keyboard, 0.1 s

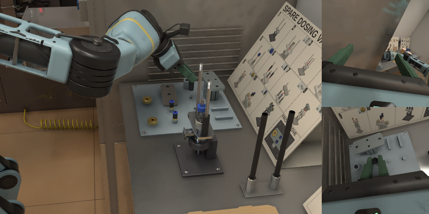R 95 555 974, 67 74 10, 15 0 -99, 15. L -338 99 1235, 90 14 -40, -40 -7 -91, 110. Base. Camera 646, 1 56 83, 100 -2 0

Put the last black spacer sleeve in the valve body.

R> a3 r16 s17 x15
